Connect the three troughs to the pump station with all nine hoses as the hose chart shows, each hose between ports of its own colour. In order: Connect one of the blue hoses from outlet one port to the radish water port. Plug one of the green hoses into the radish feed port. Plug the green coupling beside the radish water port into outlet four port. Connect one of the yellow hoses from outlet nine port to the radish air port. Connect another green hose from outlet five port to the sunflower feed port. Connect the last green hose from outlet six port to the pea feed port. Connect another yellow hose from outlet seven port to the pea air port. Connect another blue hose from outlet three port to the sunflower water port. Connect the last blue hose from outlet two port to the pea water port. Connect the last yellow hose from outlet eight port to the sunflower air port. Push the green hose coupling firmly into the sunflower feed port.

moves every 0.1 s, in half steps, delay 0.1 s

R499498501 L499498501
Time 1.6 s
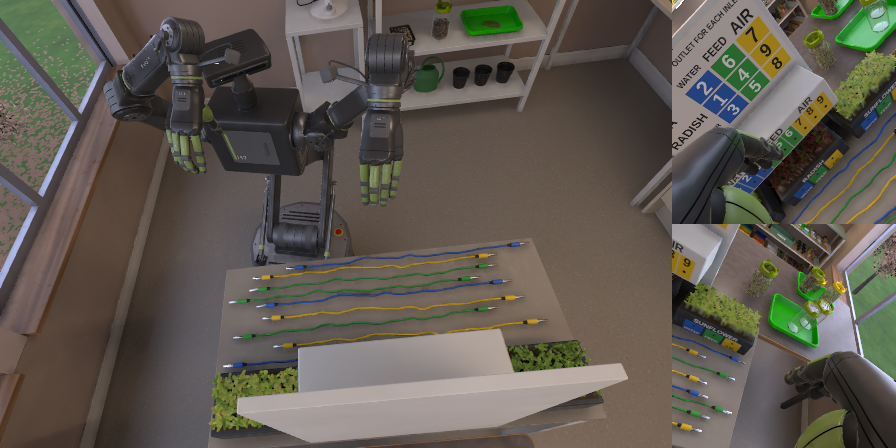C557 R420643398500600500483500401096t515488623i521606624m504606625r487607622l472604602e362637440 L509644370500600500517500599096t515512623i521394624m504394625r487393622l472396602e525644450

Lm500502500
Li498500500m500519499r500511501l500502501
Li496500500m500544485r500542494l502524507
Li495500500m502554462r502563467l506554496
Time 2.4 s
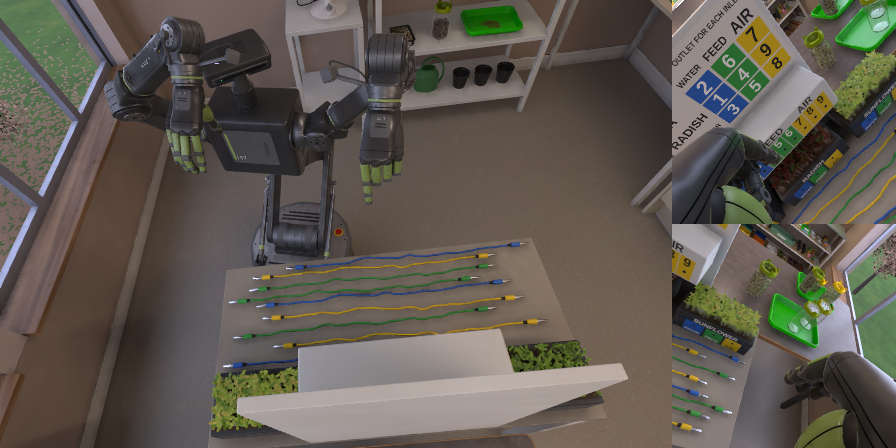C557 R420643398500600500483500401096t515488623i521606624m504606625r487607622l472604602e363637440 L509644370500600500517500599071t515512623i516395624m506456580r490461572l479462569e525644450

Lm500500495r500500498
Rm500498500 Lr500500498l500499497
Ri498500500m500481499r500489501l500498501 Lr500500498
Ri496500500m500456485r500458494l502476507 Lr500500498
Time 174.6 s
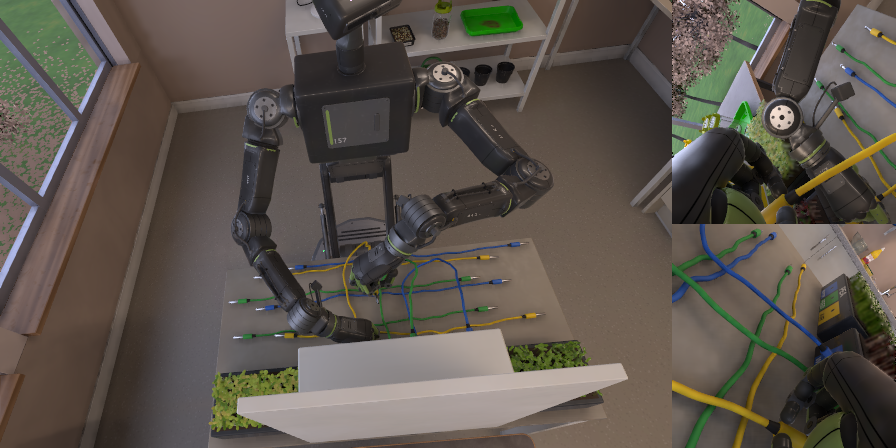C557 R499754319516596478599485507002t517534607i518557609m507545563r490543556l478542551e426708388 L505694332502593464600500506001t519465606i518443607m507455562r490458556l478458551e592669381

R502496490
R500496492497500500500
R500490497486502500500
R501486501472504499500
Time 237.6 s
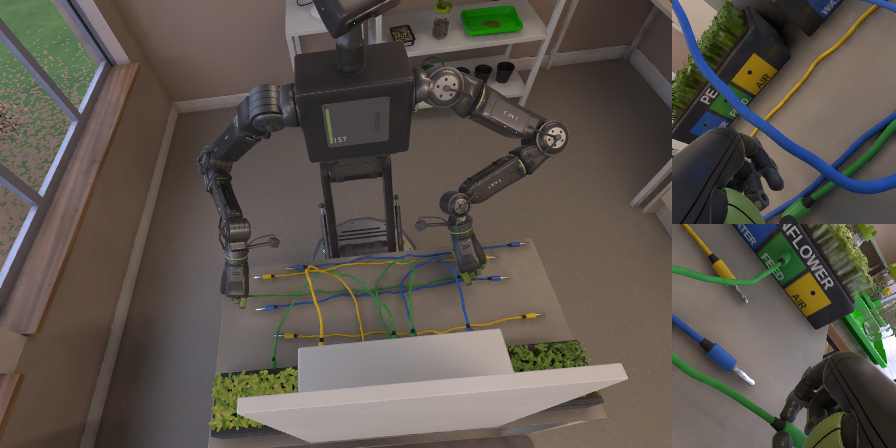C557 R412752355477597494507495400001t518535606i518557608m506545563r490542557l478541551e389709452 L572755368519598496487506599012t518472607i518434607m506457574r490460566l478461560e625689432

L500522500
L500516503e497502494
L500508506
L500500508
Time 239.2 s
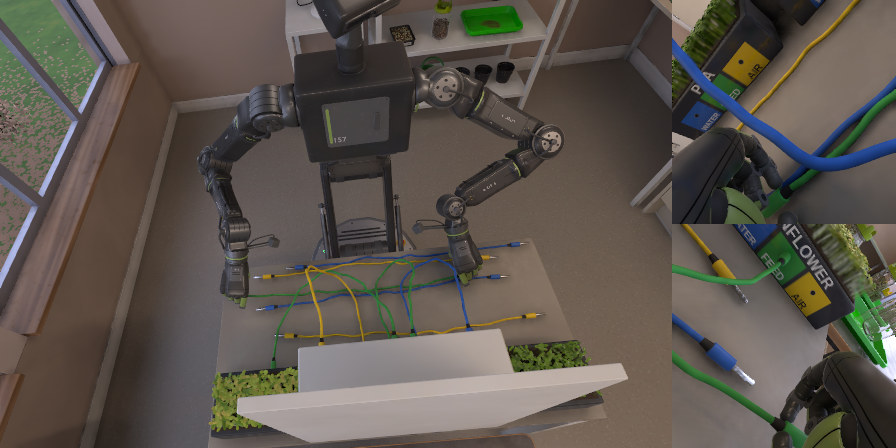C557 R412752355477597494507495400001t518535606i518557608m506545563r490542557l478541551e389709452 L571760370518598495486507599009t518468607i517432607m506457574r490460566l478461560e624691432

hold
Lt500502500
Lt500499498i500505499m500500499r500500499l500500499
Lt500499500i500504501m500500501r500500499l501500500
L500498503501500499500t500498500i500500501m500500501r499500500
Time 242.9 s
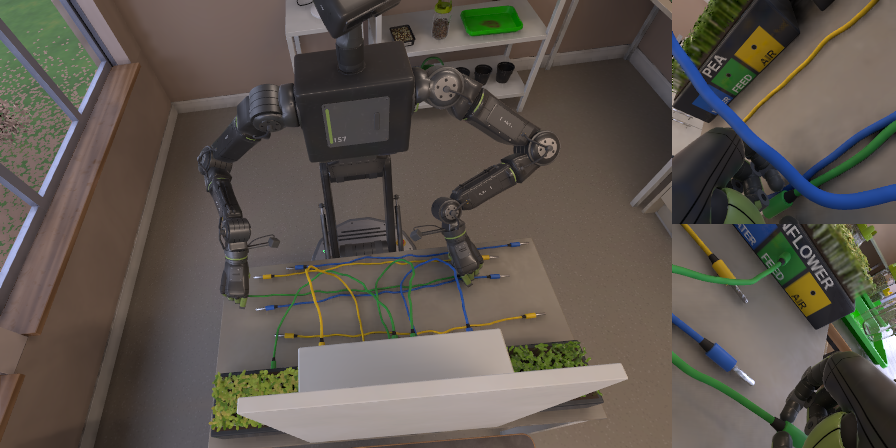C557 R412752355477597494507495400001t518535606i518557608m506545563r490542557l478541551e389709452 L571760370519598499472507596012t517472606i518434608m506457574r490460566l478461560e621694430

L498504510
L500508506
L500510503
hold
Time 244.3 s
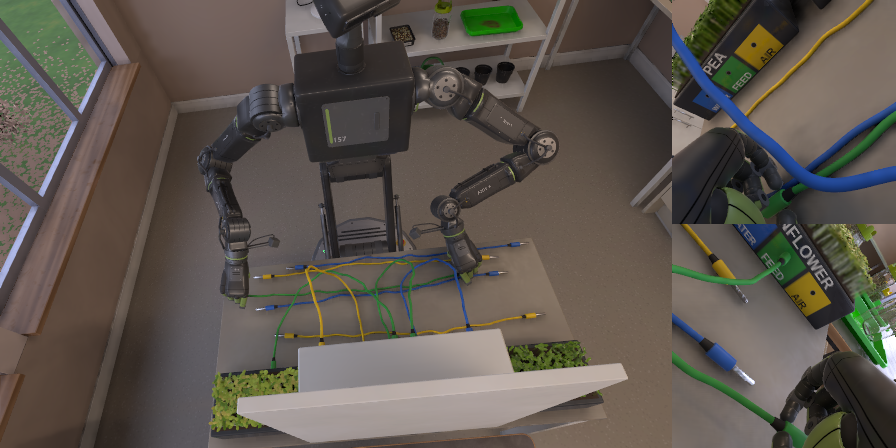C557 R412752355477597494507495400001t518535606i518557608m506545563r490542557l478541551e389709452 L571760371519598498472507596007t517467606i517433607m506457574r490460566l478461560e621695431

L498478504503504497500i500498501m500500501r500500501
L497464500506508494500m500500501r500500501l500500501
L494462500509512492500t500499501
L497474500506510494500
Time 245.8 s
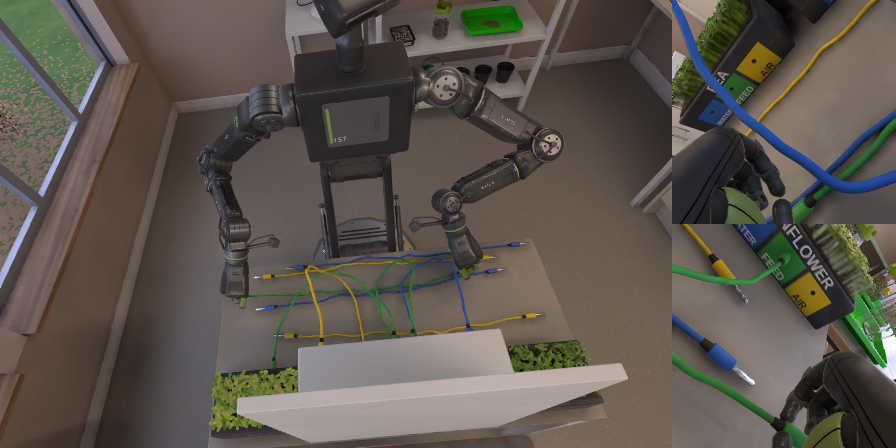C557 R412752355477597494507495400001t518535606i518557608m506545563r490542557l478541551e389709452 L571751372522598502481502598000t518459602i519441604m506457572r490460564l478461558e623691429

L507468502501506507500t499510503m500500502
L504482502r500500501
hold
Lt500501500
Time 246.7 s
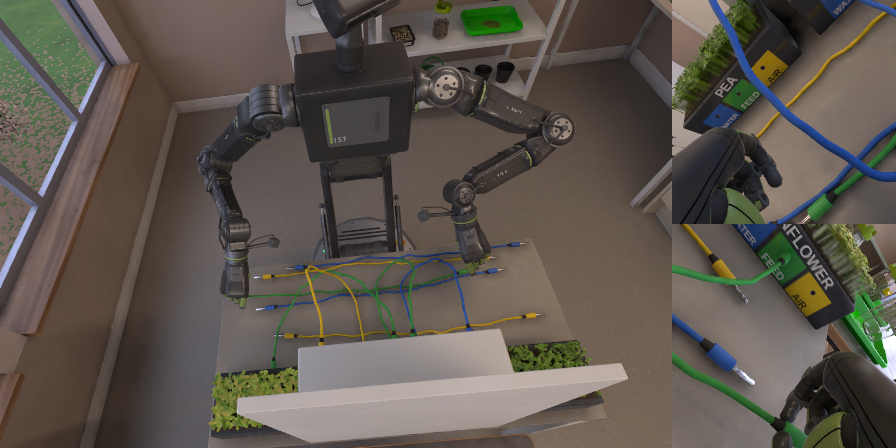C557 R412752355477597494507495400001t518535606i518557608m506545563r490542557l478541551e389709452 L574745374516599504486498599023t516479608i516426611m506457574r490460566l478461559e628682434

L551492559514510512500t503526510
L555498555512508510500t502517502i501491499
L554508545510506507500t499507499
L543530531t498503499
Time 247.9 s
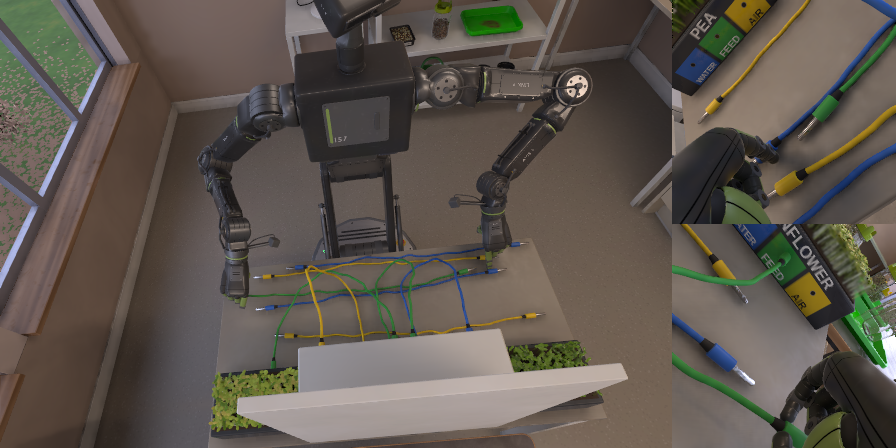C557 R412751355477597494507495400001t518535606i518557608m506545563r490542557l478541551e389709452 L591754387509598515495485599072t515512623i515395623m506457574r490460566l478461559e635664449

L498498449
L498498449
L497496453
L498496463500500500500e495512474
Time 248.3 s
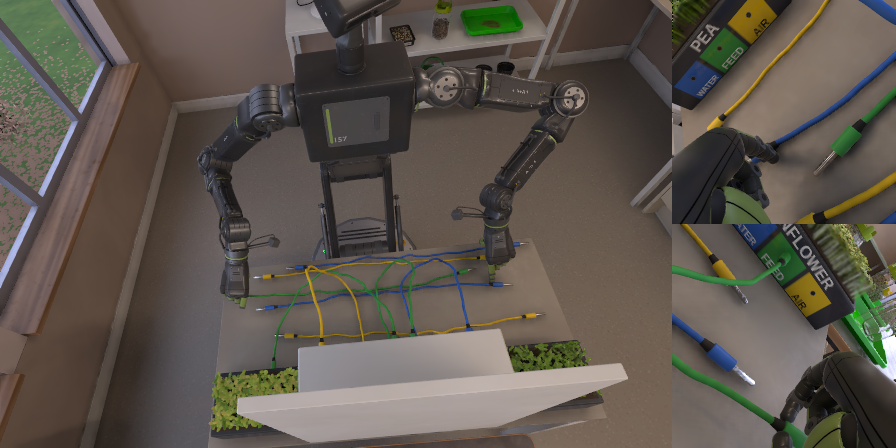C557 R412751355477597494507495400001t518535606i518557608m506545563r490542557l478541551e389709452 L590755376509598516495485599072t515512623i515395623m506457574r490460566l478461559e633671444

L498494477
L500482497
L498472513
L500478511
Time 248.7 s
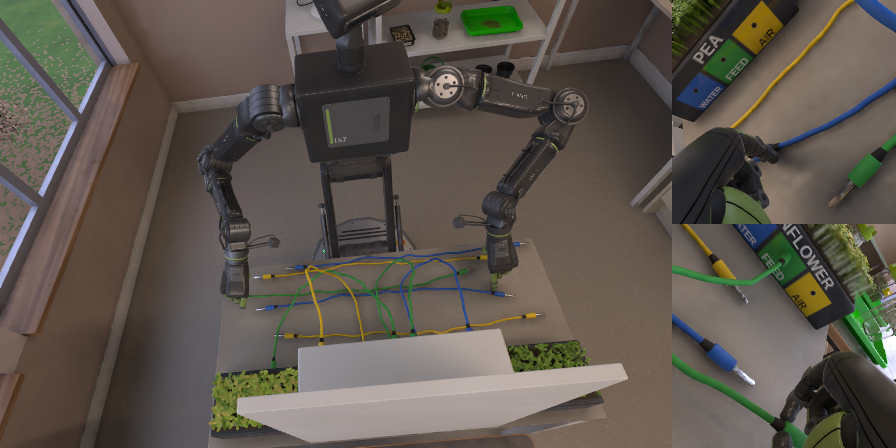C557 R412752355477597494507495400001t518535606i518557608m506545563r490542557l478541551e389709452 L590753371509598516495485599072t515512623i515395623m506457574r490460566l478461559e633672441

hold
hold
hold
hold
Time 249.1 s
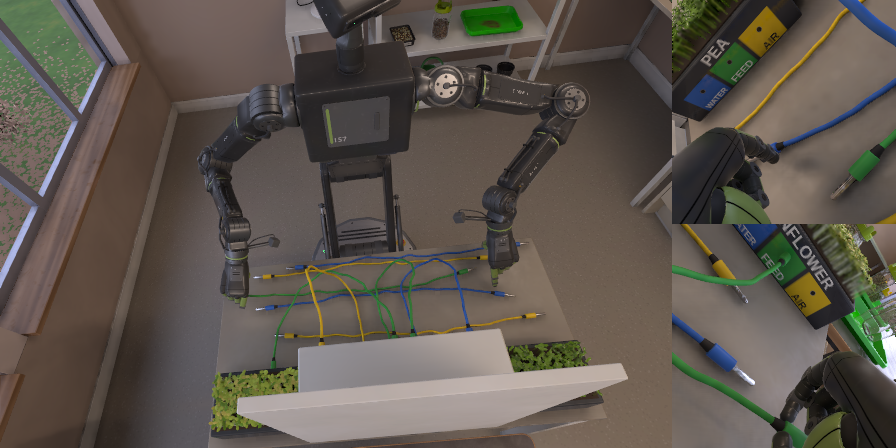C557 R412751355477597494507495400001t518535606i518557608m506545563r490542557l478541551e389709452 L590750372509598515495485599072t515512623i515395623m506457574r490460566l478461559e633670442

hold
hold
L496496501t500498501i500501501
L477484499497496497500t500484501i500517499
L455470499493492496500t500483499i500518498
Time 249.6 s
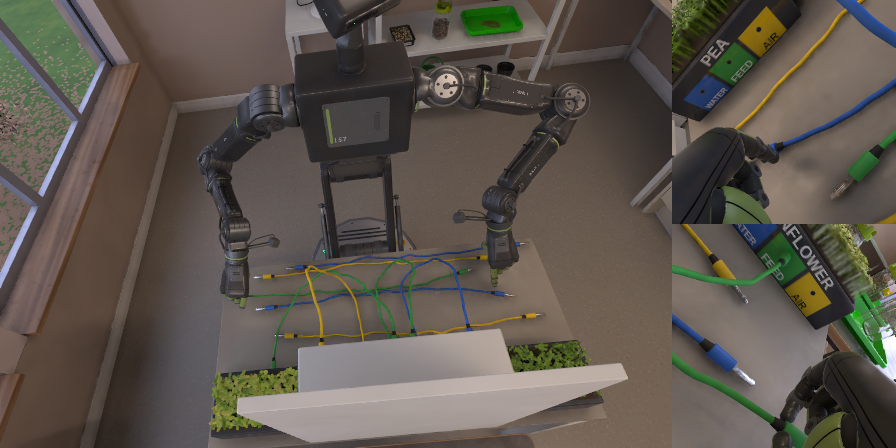C557 R412751355477597494507495400001t518535606i518557608m506545563r490542557l478541551e389709452 L589750372509598515494485599070t515511623i515396624m506457574r490460566l478461559e633670442

L435474498488486490500t500487497i500514494
L431484500485480487500t500491492i501513484
L439494500485482487500t500489485i501511486
L456500500488486490500t500489486i501509491
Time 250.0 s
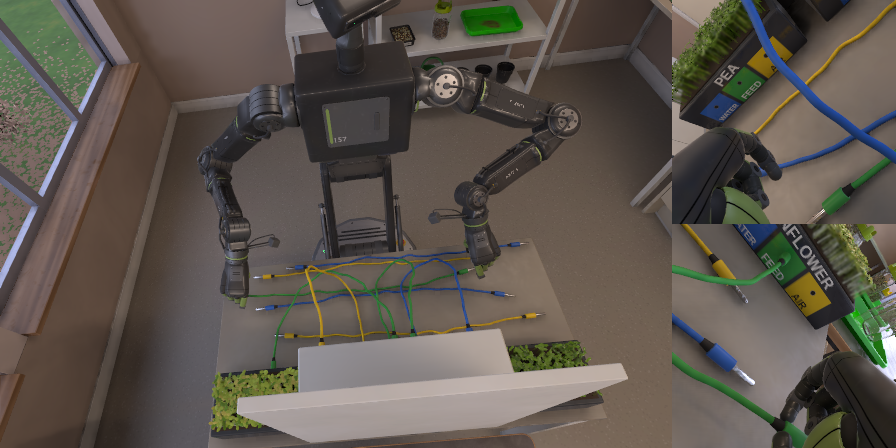C557 R412752355477597494507495400001t518535606i518557608m506545563r490542557l478541551e389709452 L576745372514599507482495598037t516491618i516422612m506457574r490460566l478461559e630679435

L479500501493492496500t501489491i501509498
Lt501490497i501505500
Lt501492499i501505500
Lt500500499i500502499
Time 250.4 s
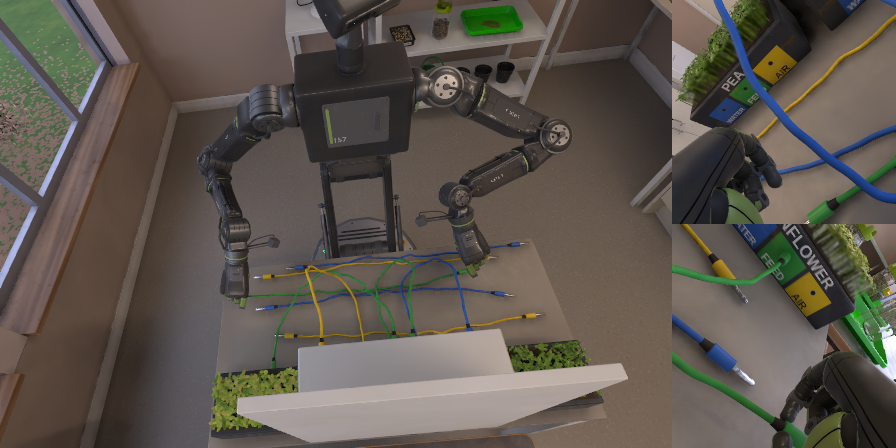C557 R412752355477597494507495400001t518535606i518557608m506545563r490542557l478541551e389709451 L572745371517598504477500597018t517477607i517430608m506457574r490460566l478461559e626686430

L499500501t500497498i501507497m500500498r500499498l501500499
Lt500499500i500502500m499500500r500499500l501500500
Lt501498501m500500501
R501494504 L500496503t500499500i500501500m500500501r500500501
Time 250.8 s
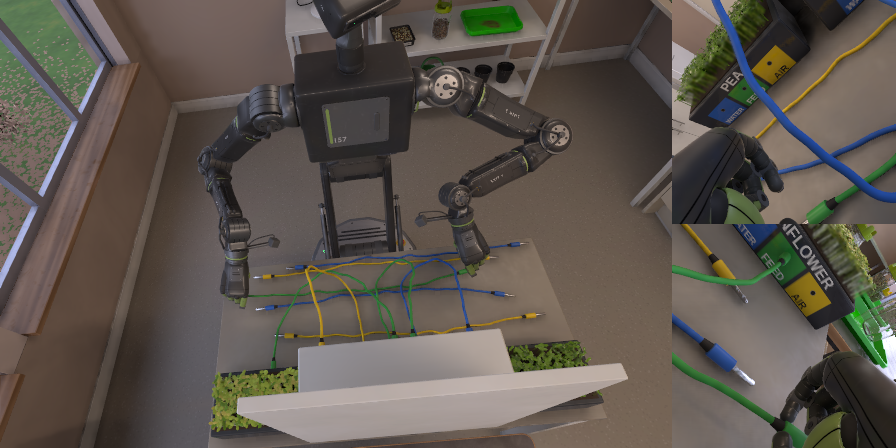C557 R412752355477597494507495400001t518535606i518557608m506545563r490542557l478541551e389709452 L572746371517598504477500597013t517474606i518435607m506457574r490459565l479461559e626686430

R502474514503496503500 L498486513503504494500t500498501i500499501
R502450528507492507500 L497472525506510489500t500496499i500504499m500500499r500500499l500500499
R502436542514488512500 L492466538513516485500t500499500i500499501m500499500r500501500l500500501
R504436554519484515500 L490464542520520484500l500500501
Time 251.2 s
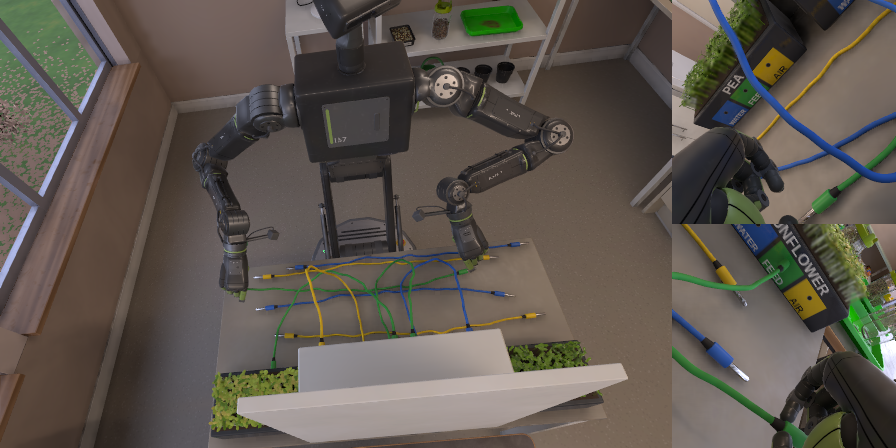C557 R412745359474596496511499401001t518535606i518557608m506545563r490542557l478541551e386706452 L572742375523597506482498598010t517471606i518436607m506457574r490459566l479461559e626686429

R504448557524484513500 L489470538526518487500m500500501r500500501
R504464557525486512500 L492476532530516491500
R503472552525486512500 L492478530531516492500
R504476548527484511500 L491478528533518494500
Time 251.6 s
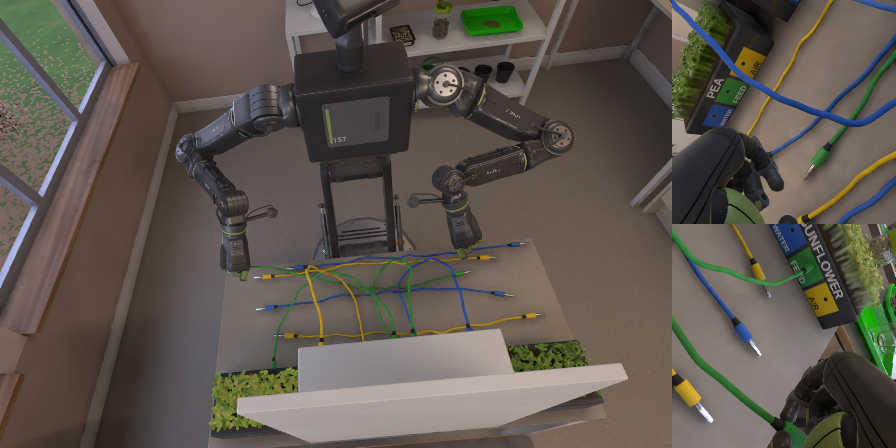C557 R412735372464593508522517404001t518535606i518557608m506545563r490542557l478541551e378695451 L570736384533592521495480598011t517472606i518434608m506456575r490460566l479461560e625685426

R508470537524482511500 L489476524528520495500
R511462526522478509500 L493470515526524495500e495486474
R514452509517474506500 L493462504518530496500e498478474
R517444492511470503500 L493458493513532499500
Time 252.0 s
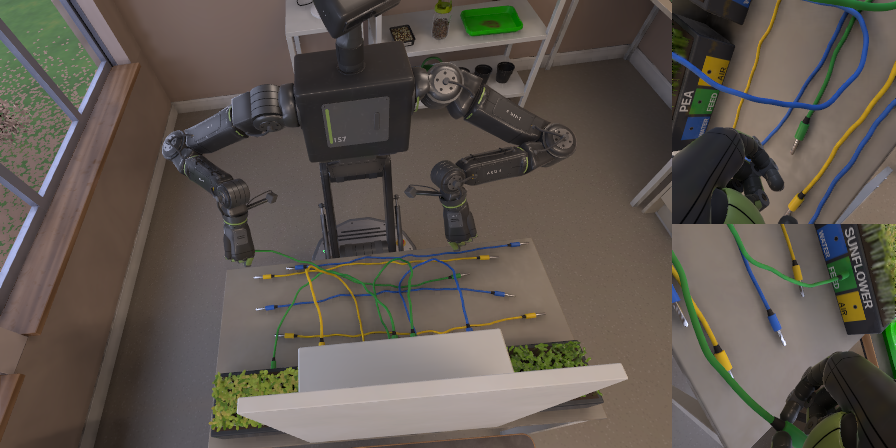C557 R414728379455588517534535413001t518535606i518557608m506545563r490542557l478541551e374687445 L569730388542585532510461591011t517472606i518434608m506457575r490460567l479461560e623683420

R523438484507468502500 L496458482507534502500
R529436478501466499500 L499458476500536503500
R537440476497468494500 L505462473496538504500
R547444474493468493500 L508466473493536507500
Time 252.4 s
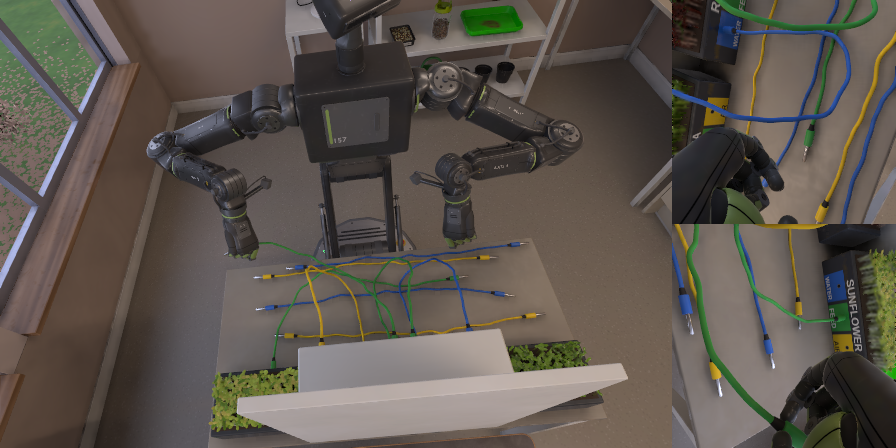C557 R419715375451587508554538425001t518535606i518557608m506545563r490542557l478541551e371678435 L568721383549584522534458584011t517472606i518434608m506457575r490460567l479461560e624678417

R556450472490468490500 L512472472490534507500
R562456472489468486500 L515478472488536508500
R566460471488470484500 L516484468487534510500
R569464468485470484500 L518488464486534511500
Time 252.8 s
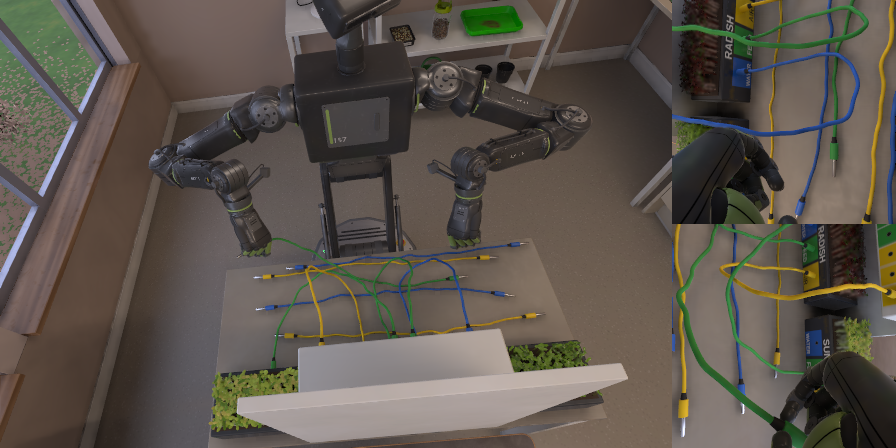C557 R431705368458590491573528438001t518535606i518557608m506545563r490542557l478541551e373680424 L570715376548588502558467574011t517472606i518434608m506457575r490460567l479461560e629672424

R572468465483470483500 L521492458486534511500
R572472462483472483500 L524496455484532512500
R573474461482472481500 L525498451484532512500
R575476457482472478500i504482488r499501499 L527500450484532512500
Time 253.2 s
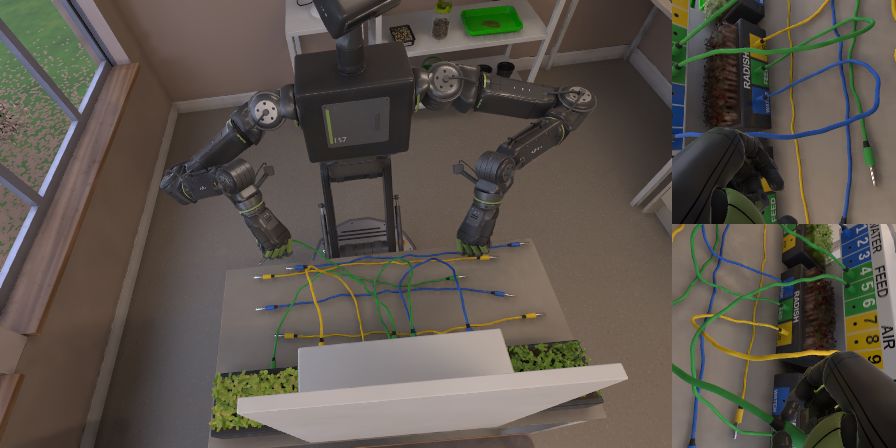C557 R448698359474592472588511453001t518535606i518557608m506545563r490542557l478541551e381688413 L575714365538590482577480561011t517472606i518434608m506457575r490460567l479461560e633666435

R578478457484472480500 L527502450484532512500
R580478457485472478500e556536455 L527506450485534514500
R586480457485470478500 L528512448487534512500
R590484456488470478500 L531518448490532510500
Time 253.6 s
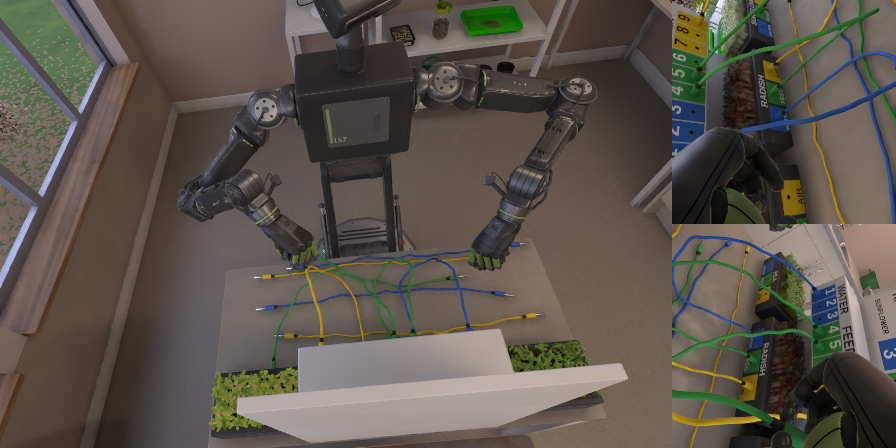C557 R466694349496591458596492473001t518535606i518557608m506545563r489543556l478541551e391695403 L580716353523591464591493541011t517472606i518434608m506457575r490460567l479461560e634664440

R593488456492472480500 L530524453491532508500
R596492459495474480500 L529532455496530507500
R599498462502476482500 L529544458501528504500
R594508460506476483500 L526556461507528502500
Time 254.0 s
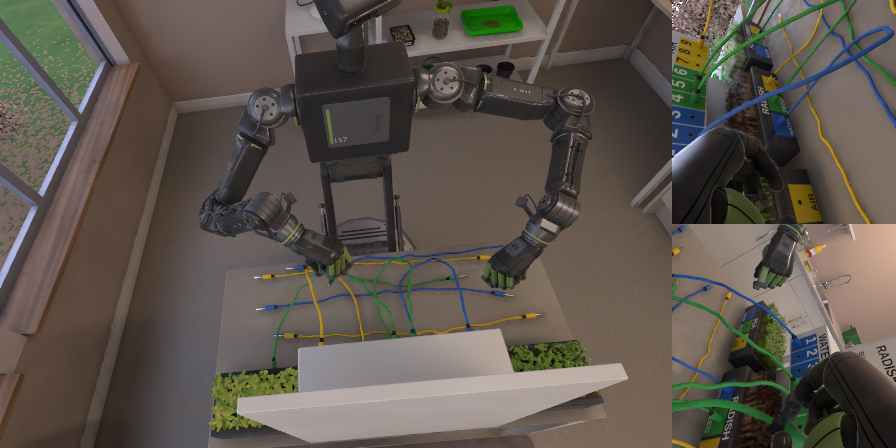C557 R488692339518588456597477494001t518535606i519557608m506545563r489543556l478541551e405700392 L587723342509590457598500521011t517472606i518434608m506457575r490460567l479461560e632668435

R582524450512476486500 L518572464511528500500
R565538441519476491500 L508586468514526500500e459548428
R538552439521480493500 L496594476517520500500e455544430
R514562445521484496500 L492590483516514499500
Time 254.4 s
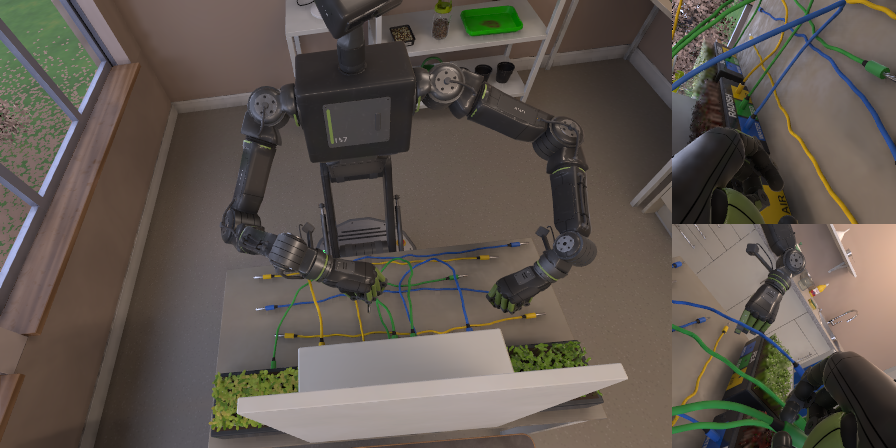C557 R506698328532590470595469508001t518535606i519557608m506545563r489543556l478541551e421701383 L590740334500594465600501501011t517472606i518434608m506457575r490460567l479461560e626679422

R502558462513490499500 L492572488510508499500
R499542479506496500500 L496550490
R496524493 L499524496500500497500
R497506500 L499506501500500497500
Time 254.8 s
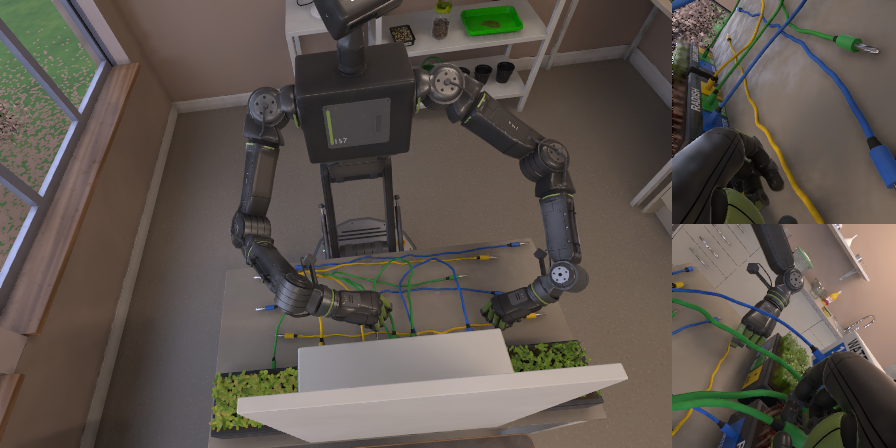C557 R507710320534592481594468512001t518535606i519557608m506545563r489543556l478541551e429700380 L589755331498596472600501496011t517472606i518434608m506457575r490460567l479461560e618686412

hold
hold
hold
hold
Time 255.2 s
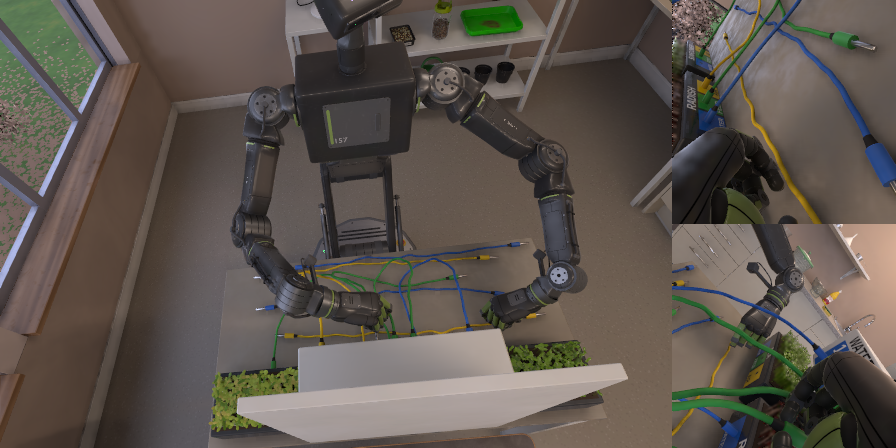C557 R507710320534592480594468512001t518535606i519557608m506545563r489543556l478541551e429700380 L589756331499596472600500496011t517472606i518434608m506457575r490460567l479461560e617687411

L497494500
R496498501
hold
hold
R497496503
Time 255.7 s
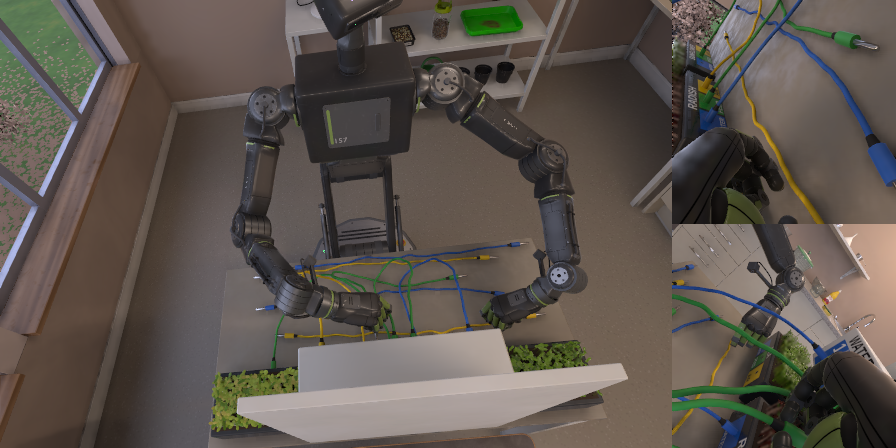C557 R507710320534592480594468512001t518535606i519557608m506545563r489543556l478541551e429700380 L589755331499596472600500496011t517472606i518434608m506457575r490460567l479461560e617687411

hold
L497486508500498500500
L497468523500496500500
L496452534500488500500
L495446541500476500500
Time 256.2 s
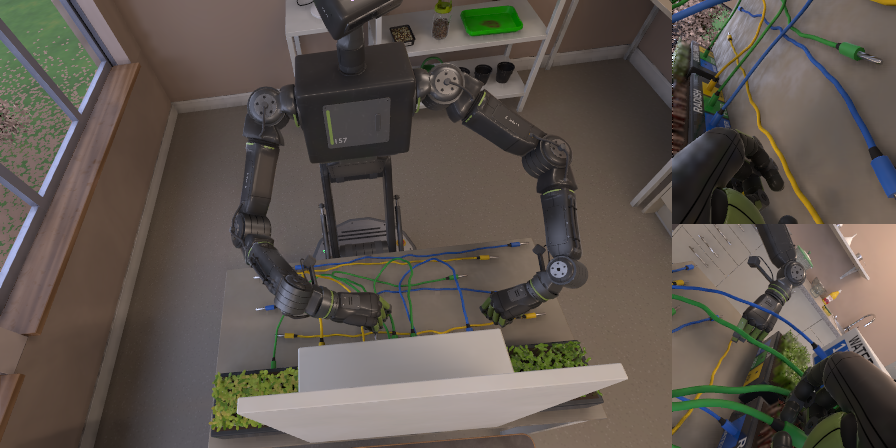C557 R507710320534592481594468511001t518535606i519557608m506545563r489543556l478541551e429700380 L589751334500596472600500498011t517472606i518434608m506457575r490460567l479461560e619685414

L493452542501468501500
L493462537501466501500
L494472528503464500500
L494478522503464500500
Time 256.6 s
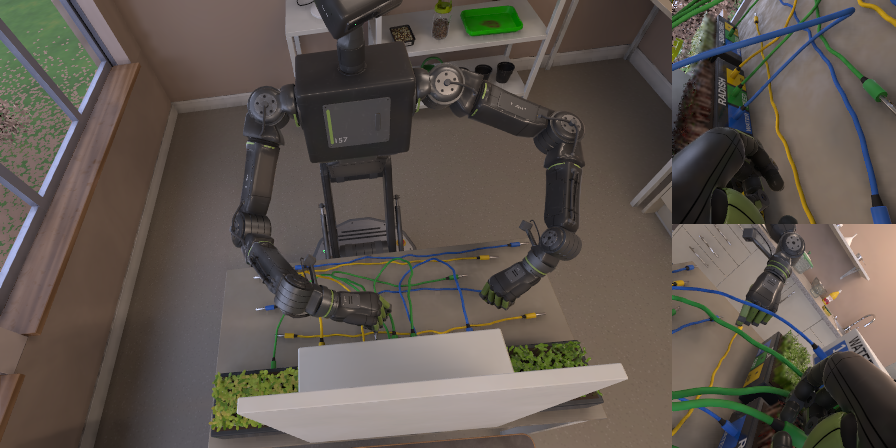C557 R507710320534592480594468512001t518535606i519557608m506545563r489543556l478541551e429700380 L588742342506596473598500522011t517472606i518434608m506457575r490460567l479461560e628678426

L494484520501464501500
L495486521501464501500
L495488521500464500500
L494488520500464500500
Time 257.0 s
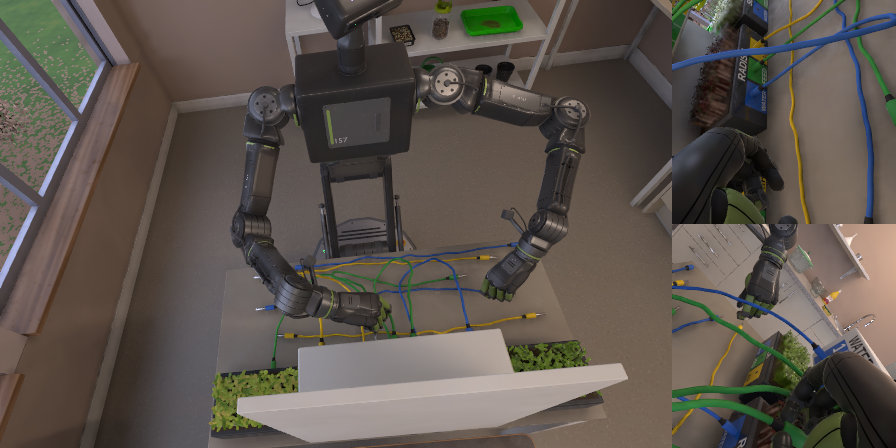C557 R507710320534592480594468511001t518535606i519557608m506545563r489543556l478541551e429700380 L588739346512597477588500547011t517472606i518434608m506457575r490460567l479461560e631673433

L491490520501464501500
L490492518501464501500
L490492518501464501500
L488492519501462501500
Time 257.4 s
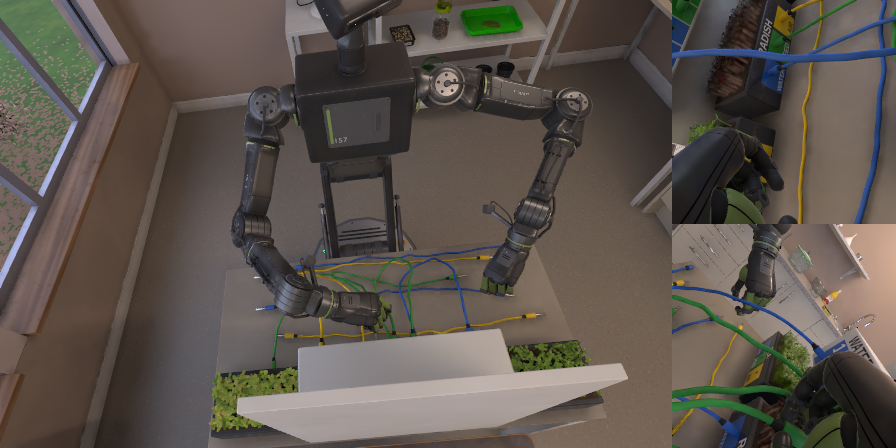C557 R507710320534592480594468512001t518535606i519557608m506545563r489543556l478541551e429700380 L586737350517597481573501569011t517472606i518434608m506457575r490460567l479461560e633670437

L488494522501462501500
L485496522501464501500e500500500
L482498522501464501500
L480500522501464501500
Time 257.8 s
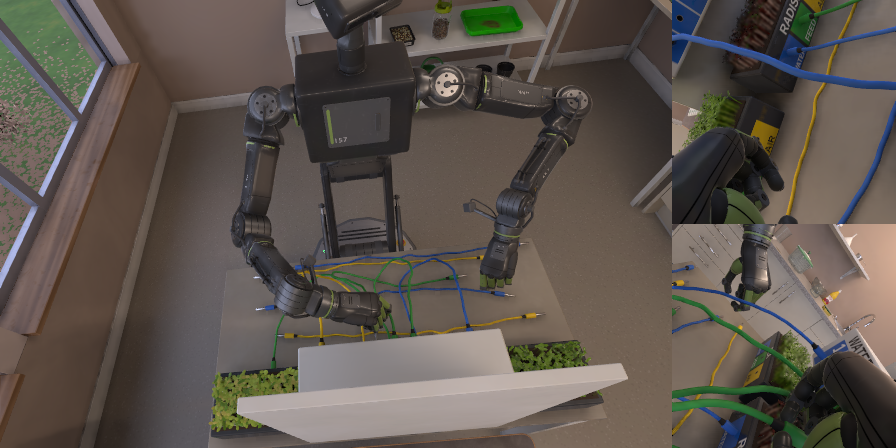C557 R507710320534592480594468512001t518535606i519557608m506545563r489543556l478541551e429700380 L583736355520597488551501586011t517472606i518434608m506457575r490460567l479461560e633670439

L477504525500464503500
L472506526500464503500
L467510529500464503500
L463514527500464503500
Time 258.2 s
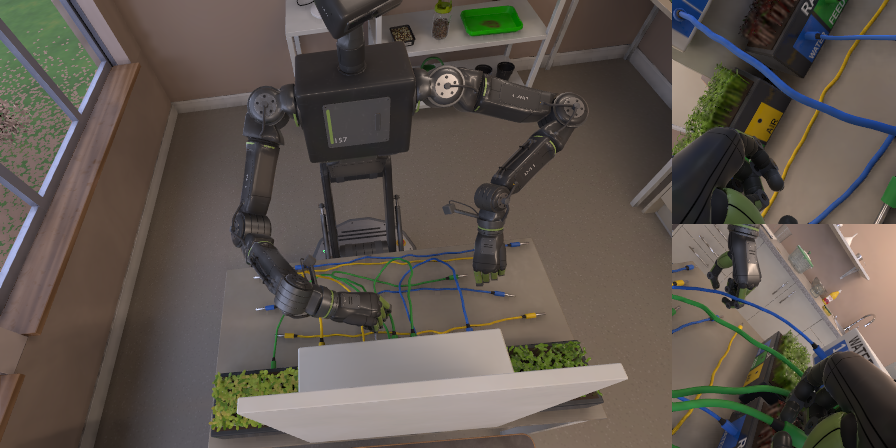C557 R507710320534592480594468511001t518535606i519557608m506545563r489543556l478541551e429700380 L578738360520598494526501596011t517472606i518434608m506457575r490460567l479461560e632674437

L458518526501464501500
L453522526503466503500
L451522521500474503500
L456520514500484500500
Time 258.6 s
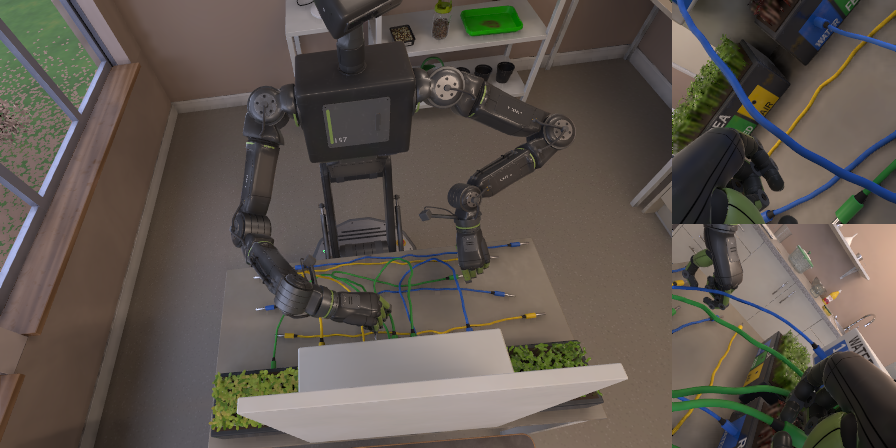C557 R507710320534592480594468511001t518535606i519557608m506545563r489543556l478541551e429700380 L569742366518598499501501600011t517472606i518434608m506457575r490460567l479461560e627685432

L469514508
L486506502500498500500
hold
hold
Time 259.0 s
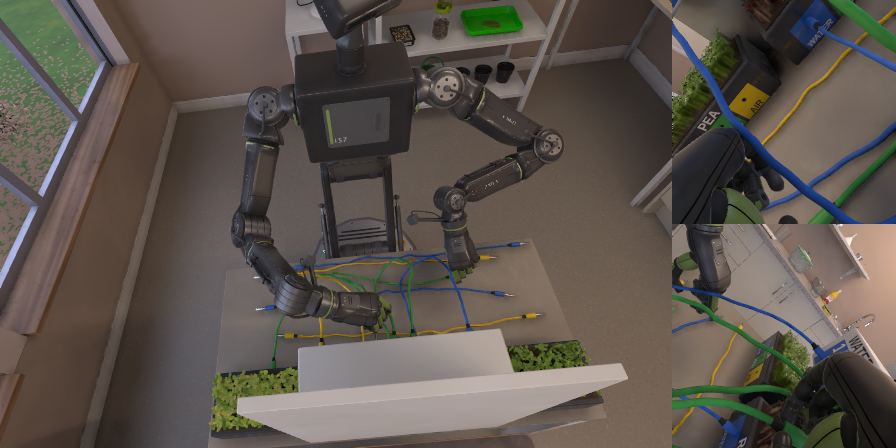C557 R507710320534592480594468511001t518535606i519557608m506545563r489543556l478541551e429700380 L564745367518598500495501600011t517472606i518434608m506457575r490460567l479461560e622692428

hold
hold
hold
hold
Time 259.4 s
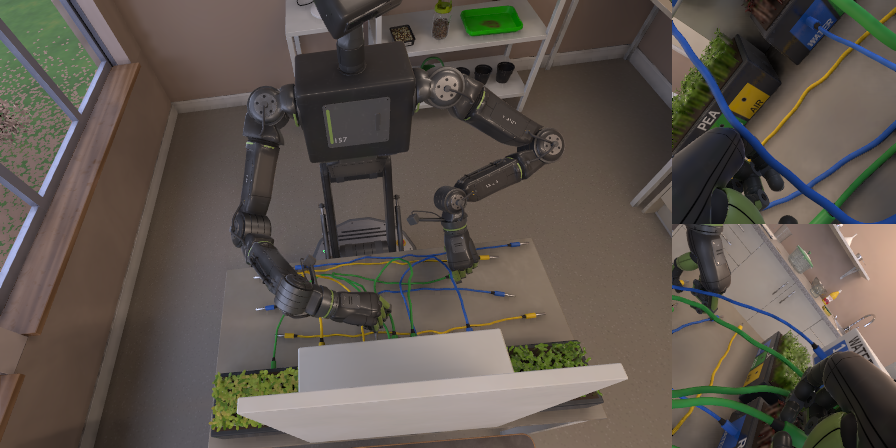C557 R507710320534592480594468512001t518535606i519557608m506545563r489543556l478541551e429700380 L564745367518598500496501600011t517472606i518434608m506457575r490460567l479461560e622692428

hold
hold
hold
hold
